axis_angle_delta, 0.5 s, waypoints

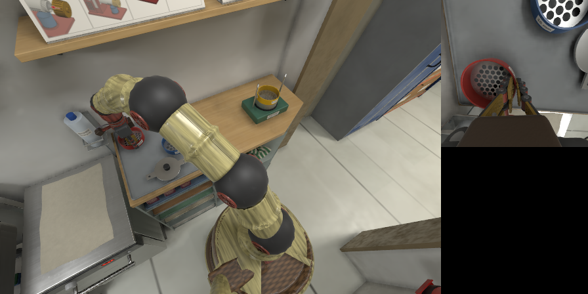R 649 318 37, 1 0 -100, -99 -15 -1, 6. Base. Camera 40 164 774, 47 -25 -85, -46 -89 1

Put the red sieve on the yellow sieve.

position: -0.3 -0.9 2.2; rotation: 0.53 -0.81 -0.27 0.1; gripper: 0.0
